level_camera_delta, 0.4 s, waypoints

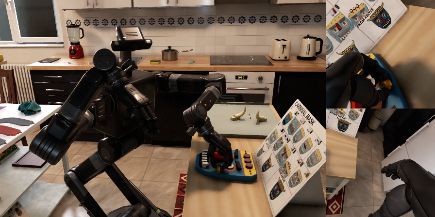R -80 360 827, 0 100 0, 82 0 -57, 96, tips 15 -12 123, 21 106 124, 4 106 125, -13 107 122, -28 104 102. L 202 600 983, 0 100 0, -92 1 40, 15, tips 15 -31 125, 24 -60 126, 7 -61 125, -10 -43 56, -22 -41 51. Base. Camera 651, -1 34 94, 100 3 0

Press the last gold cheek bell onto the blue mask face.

R500500500 L500495500500500500506t500503500i500496500m500497500r500501500l500500500 B500500500
